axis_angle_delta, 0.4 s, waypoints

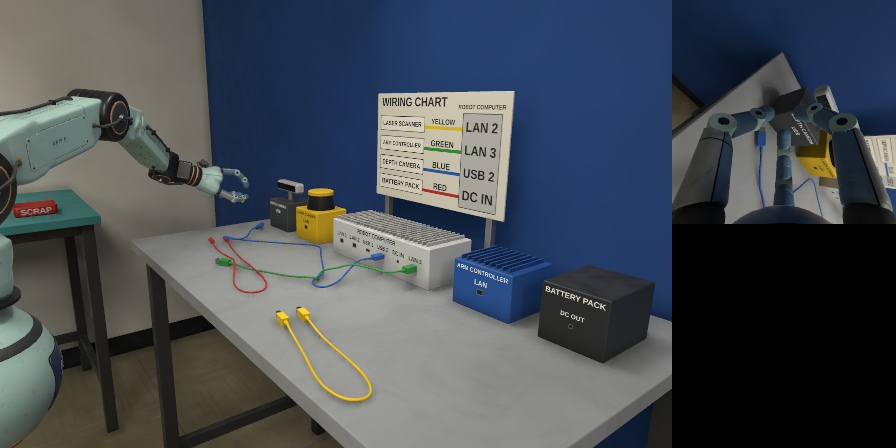R 651 518 110, 92 0 -39, 20 -87 46, 27, tips 0 -22 147, 19 10 147, -19 11 147. Base. Camera 21 -877 381, 56 79 -24, 82 -58 0

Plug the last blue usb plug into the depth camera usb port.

position: 0.0 -1.3 0.9; rotation: -0.06 0.18 0.98 11.7; gripper: 2.7; index: 0.0 0.0 0.0; middle: 0.0 0.0 0.0
base: 0.0 0.0 0.0
